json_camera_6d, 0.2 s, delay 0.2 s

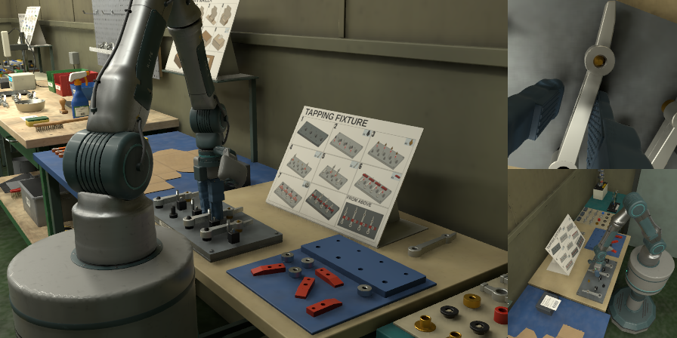R -96 118 1479, 6 97 23, 55 16 -82, 29. Base. Camera 560, -3 -96 -28
{"arm": {"position": [-0.096, 0.118, 1.479], "rotation": [0.833, -0.171, 0.526, 0.551, 0.161, -0.819], "gripper": 0.029}, "base": [0.000, 0.000, 0.000]}

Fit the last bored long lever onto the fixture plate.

{"arm": {"position": [-0.092, 0.073, 1.462], "rotation": [0.877, -0.152, 0.456, 0.478, 0.175, -0.861], "gripper": 0.032}, "base": [0.000, 0.000, 0.000]}
